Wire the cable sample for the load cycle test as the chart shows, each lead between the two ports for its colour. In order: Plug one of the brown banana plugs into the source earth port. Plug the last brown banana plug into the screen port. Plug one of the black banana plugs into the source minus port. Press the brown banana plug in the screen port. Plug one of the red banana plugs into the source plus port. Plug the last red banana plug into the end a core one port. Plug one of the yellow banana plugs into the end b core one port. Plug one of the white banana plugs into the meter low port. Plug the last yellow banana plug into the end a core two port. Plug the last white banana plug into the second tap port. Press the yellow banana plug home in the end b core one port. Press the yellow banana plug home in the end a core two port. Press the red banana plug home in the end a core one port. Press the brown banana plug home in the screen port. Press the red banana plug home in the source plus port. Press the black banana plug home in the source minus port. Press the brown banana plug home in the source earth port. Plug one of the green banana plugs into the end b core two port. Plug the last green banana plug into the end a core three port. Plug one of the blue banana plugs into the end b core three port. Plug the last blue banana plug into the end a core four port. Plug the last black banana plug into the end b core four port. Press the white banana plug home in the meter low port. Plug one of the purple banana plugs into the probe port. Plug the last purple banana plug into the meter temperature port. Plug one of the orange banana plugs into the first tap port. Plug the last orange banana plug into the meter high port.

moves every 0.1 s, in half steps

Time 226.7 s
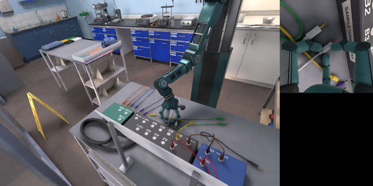C537 R517670390480586453404474494024t500479637i518510637m483510636e564597453

R500502500t500505500i495497500m504498501
R500504500
R500504500t500505500i495497500m504498500
Rt500504500i500500499m505497500
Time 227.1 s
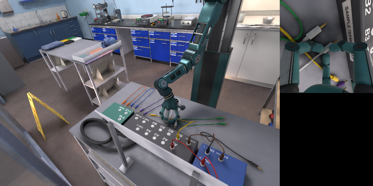C537 R517670390480586453404474494016t500484637i514508637m485508637e564597452

Rt500500499i498499498m502499498
Rt500501498i495497497m503498497
Rt500502498i494497498m504498497
hold
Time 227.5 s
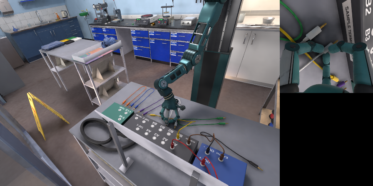C537 R517670390480586453404474494012t500485636i512507635m488507636e564597452

hold
hold
R502496500
R502488500
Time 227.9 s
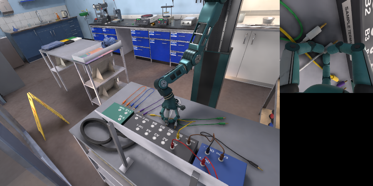C537 R517670390480586453404474494010t500485636i510505634m488507636e564597453

R500482500i500500501
R500480500m503498499
R500480502t500502499
R500478500
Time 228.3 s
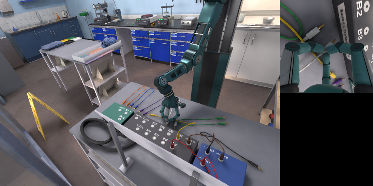C537 R517666390480586453404474494009t500485636i509505635m488507637e565597453

R500478500
R502480500t500502499
R502488500i499500500m502499498
Rm503498498
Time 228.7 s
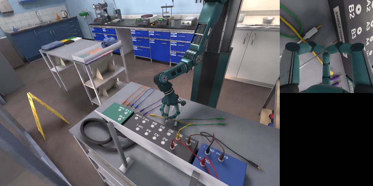C537 R518662390480586453404474494009t500486636i509505635m489507637e566598454

Rt500503499
hold
R498502500t500502499
R498516500
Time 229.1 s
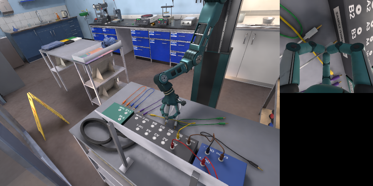C537 R518662390480586453404474494008t500487636i509505635m488507637e566598454

R500532500
R500534500
R500526500
R500516500
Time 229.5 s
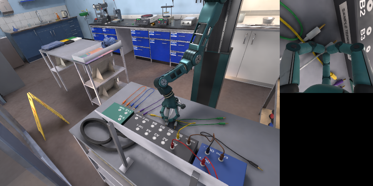C537 R517668390480586453404474494008t500487636i509505635m489507637e565597453

R500512500
hold
hold
hold
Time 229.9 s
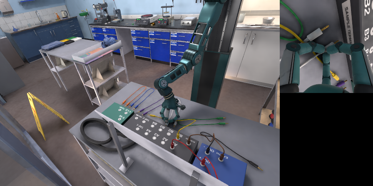C537 R517669390480586453404474494008t500487636i509505634m488507637e564597453

hold
hold
hold
hold
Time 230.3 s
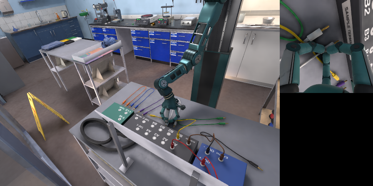C537 R517669390480586453404474494008t500487636i509505634m488507637e564597453

Rt500499500i503502501m500500498
Rt500495500i507504502m496502499
Rt500494501i508505503m495503500
Rt500494501i506503502m495503501
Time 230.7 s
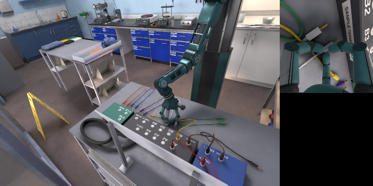C537 R517669390480586453404474494016t500483636i514508636m486508636e564597453

Rt500495501
Ri501501500
hold
R500502498500504500500t500498501
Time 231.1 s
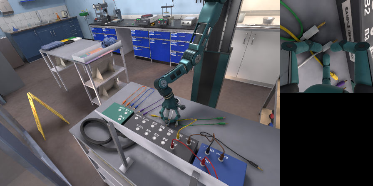C537 R517669390480586453404474494023t500480636i517510637m483510637e564597453

R497502490500516500500
R497502488500520500500
R499502492t500499501
Rt500500501
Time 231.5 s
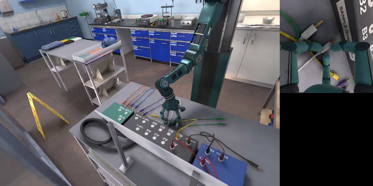C537 R517669389476586455403475503023t500479636i517510637m483510637e565597452

R498502498
hold
hold
Rt500501500
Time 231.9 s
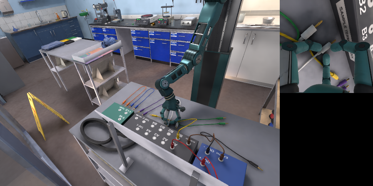C537 R517669389476586455403475503023t500479637i517510637m483510637e565597452

hold
hold
hold
hold
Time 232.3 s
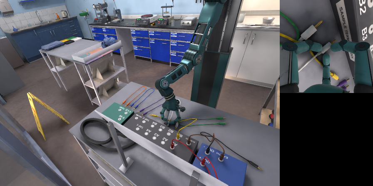C537 R517669389476586455403475503023t500480637i517510637m483510637e565597452

R498502496
R498502494
hold
hold
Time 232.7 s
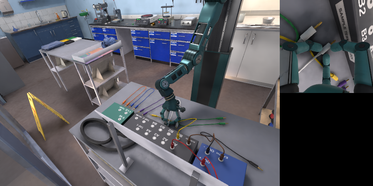C537 R517670388476586455403475503022t500480637i517510637m483510637e565597452

hold
hold
hold
hold
Rt500500499
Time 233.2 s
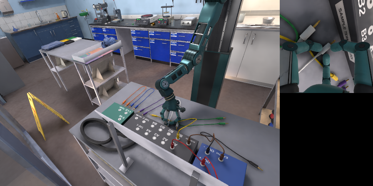C537 R517670388476586455403474504022t500480637i517510637m483510637e565597452

Rt500501500i499500500m501500500
R500502498t500505500i495497500m505497500
R500504498
R500506500t500505500i495497500m505497500
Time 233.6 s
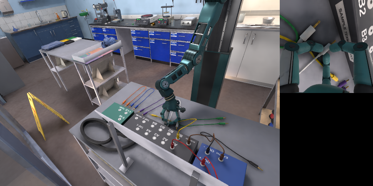C537 R517670388476586455403474504017t500483637i515508637m485508637e565597452

Rt500500499i499499499m501499499
Rt500502498i496497497m504498497
Rt500503498i494497497m505497497
hold
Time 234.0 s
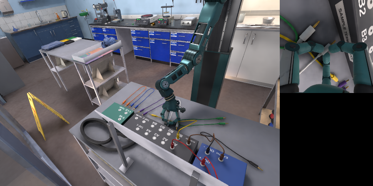C537 R517670388475586455403474504012t500485636i512507635m488507636e565597452

hold
hold
R500504500t500504498
R500496500
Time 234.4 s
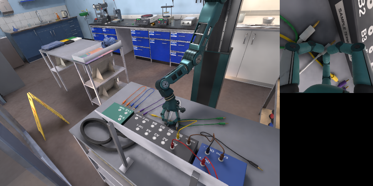C537 R517670388475586455403474504010t500485636i509505634m488507637e565597452

R502488500
R500484500
R500482500m504498497
R500480500
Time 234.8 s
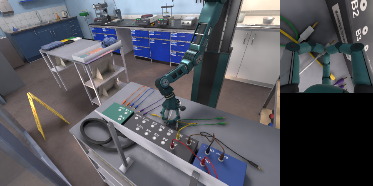C537 R517667388475586455403474504009t500485637i508505634m488507637e566597452

R500478500
R500478500
R500480500
R500488500
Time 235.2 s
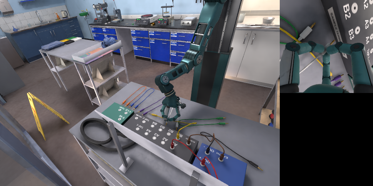C537 R517662388475586455403474504009t500486636i508505634m488507637e567598453

hold
hold
R495494508498506494500
R491488517499514488500
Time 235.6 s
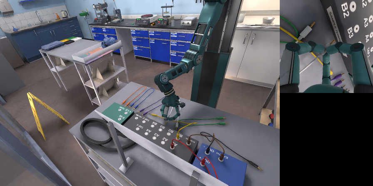C537 R516661389477586455403477507008t500486636i508505634m488507637e566598453

R488484525497522484500
R486484531497524482500
R483484533498526480500
R482482531498526480500
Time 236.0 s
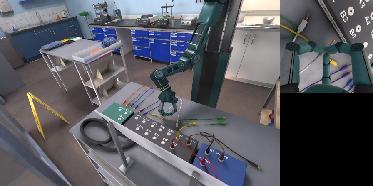C537 R514658395480588457403489523008t500486636i508505634m488507637e565598456

R480484529498528478500
R476484528498530478500
R476486526498528478500
R478486524498526478500
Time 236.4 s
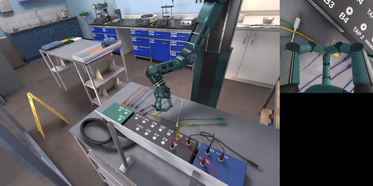C537 R509655401486590459410506543008t500486636i508505634m488507637e561597459

R476486522498528478500
R474486522498528478500
R474488520498528478500
R475490518498528480500
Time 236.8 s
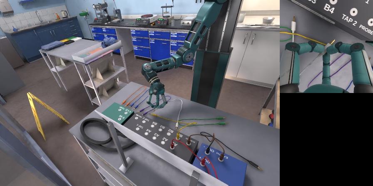C537 R503651406494591459425523562008t500486636i508505634m488507637e556595461

R475490516498526480500
R473490514498526480500
R471490512498528480500
R471490512498528478500
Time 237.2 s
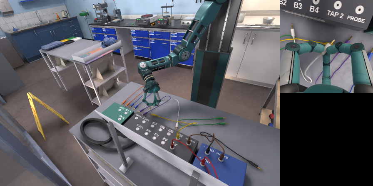C537 R498649409500591458443534575008t500486636i508505634m488507637e552593463

R473490510498528478500
R473492508498528480500
R471492508496528480500
R469490508496528478500
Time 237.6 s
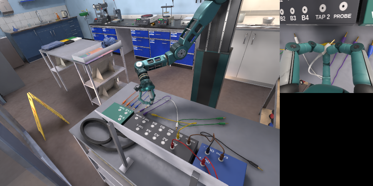C537 R492647411506589455467544583008t500486636i508505634m488507637e546589464

R471490506498528478500
R474492504498528480500
R474494504498526480500
R474494502497524482500
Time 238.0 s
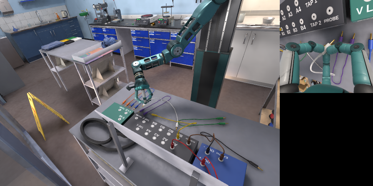C537 R486646412511587452491549587008t500486636i508505634m488507637e541585465

R484496501499516488500t500502499i500500501
hold
hold
hold
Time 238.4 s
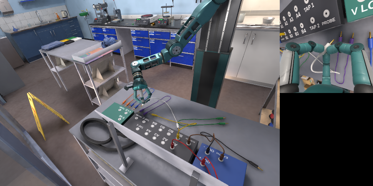C537 R485645412512586451497550587008t500486636i508505634m488507637e540584465

hold
hold
hold
Re504514500
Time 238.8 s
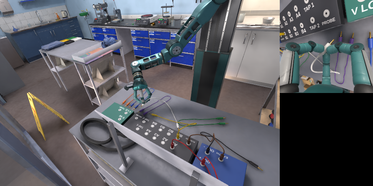C537 R485645412511586451497550587008t500486636i508505635m488507637e540584465

R500498500e506528500
Re508536501
Re508538501
Ri499500499e506540500
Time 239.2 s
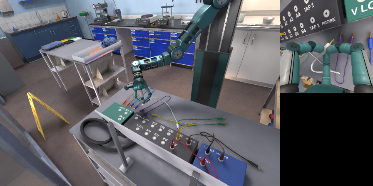C537 R485645412511586451497550587008t500486636i508505635m489507637e541591466

Re506542500
Re504542500
Re502542500
Ri501500501m503499498e500540500
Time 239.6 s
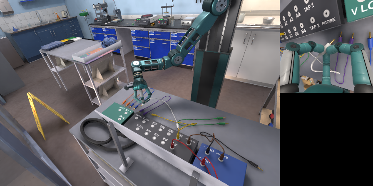C537 R485645412511586451497550587008t500486636i508505634m489507637e543600466

Re498540500
Re498540500
Re496538500
Re496536500
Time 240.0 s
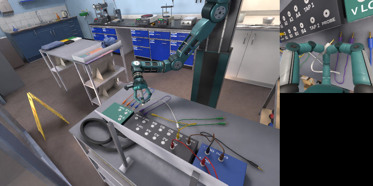C537 R485645412511586451497550587008t500486636i508505634m489507637e543609466

R500500500e494534500
Re494528500
Re496520500
R500500498i499500499e496514500
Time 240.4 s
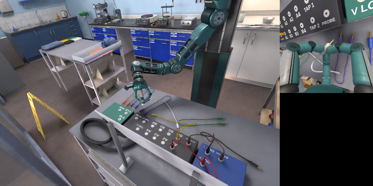C537 R485645412511586451497550587008t500486636i508505634m489507637e542615466

R500502498e498508500
Re498504500
Ri501500501
hold
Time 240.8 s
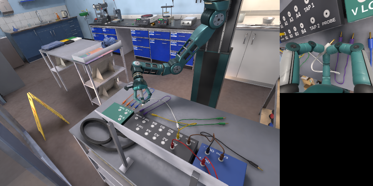C537 R485645412512586451497550587008t500486636i508505634m489507637e542616466

hold
Rm502499499
R498500500
R492500501500506494500i499500500m503499499
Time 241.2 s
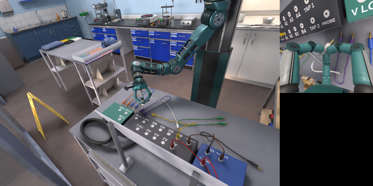C537 R484645412512586451498550587008t500486636i509505635m489507637e541616466

R484498501499512490500m503499498
R474496498497520484500
R466494497498526480500
R462496497498528478500
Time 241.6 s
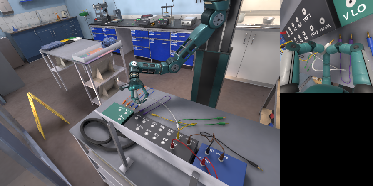C537 R478645411515584447518550585008t500486636i508505634m489507637e538614466

R462498495498528480500
R464498493500526480500
R464498493500526480500
R464500493498528480500
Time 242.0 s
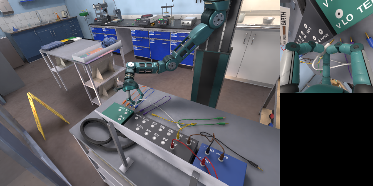C537 R471644410517581444539547579008t500486636i508505634m489507637e534609466

R464502493498528480500
R467502491498528478500
R469502492498528478500
R469506492498528480500t500503499m503498498
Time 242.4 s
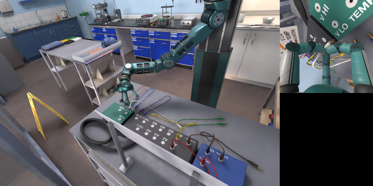C537 R463645408518576438564539566008t500486636i508505634m489507637e530605465

R470508494498528480500t500502499
R472508494498526480500
R475508492499524482500
R475512490499518488500m502499498
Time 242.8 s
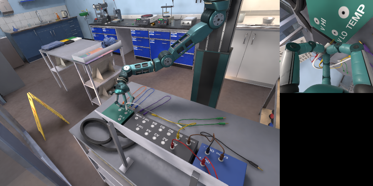C537 R457646407517572433580529552008t500486637i508505634m489507637e527600464

R481514492500510494500
R488508497i501500500
hold
hold
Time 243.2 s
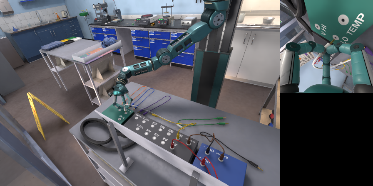C537 R455648406517572433582528550008t500486637i508505634m488507637e524595463

R500502500
R500506498500502498500
R498510498500504496500
R500508500
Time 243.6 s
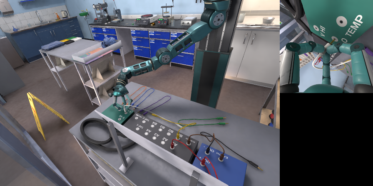C537 R455649406517572433583527549008t500486637i509505634m488507637e523595463

R500506500
R500506502
R500504502
R500504504504502500500
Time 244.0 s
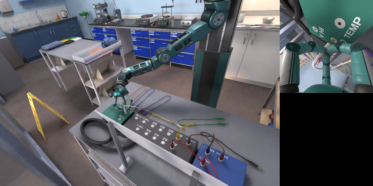C537 R455650406516572433583526548008t500486637i509505634m488507637e522594463

R500504506508502501500
R500502506512502501500
R502502506516502501500
R502502506518504501500
